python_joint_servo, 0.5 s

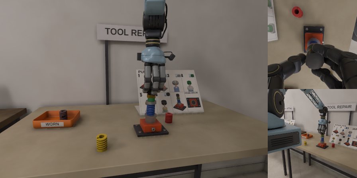R joints -54 55 -36 92 41 47 164, 696 362 1018, 1 0 -100, -96 -28 -1, 37, tips 0 -26 175, 30 8 173, 0 34 180, -30 9 174. Torso joints 689. Camera 89 371 1124, 98 11 -18, 11 -99 1
arm.servo_j([-0.938, 0.962, -0.630, 1.603, 0.722, 0.815, 2.865])
arm.gripper.move(0.037)
arm.move_thumb(0.000, -0.026, 0.175)
arm.move_index(0.030, 0.008, 0.173)
arm.move_middle(0.000, 0.034, 0.180)
arm.move_ring(-0.030, 0.009, 0.174)
torso.move(0.689)

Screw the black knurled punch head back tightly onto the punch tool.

arm.servo_j([-0.955, 0.944, -0.650, 1.609, 0.710, 0.840, 2.898])
arm.gripper.move(0.040)
arm.move_thumb(0.000, -0.027, 0.175)
arm.move_index(0.030, 0.010, 0.173)
arm.move_middle(0.000, 0.036, 0.180)
arm.move_ring(-0.030, 0.011, 0.174)
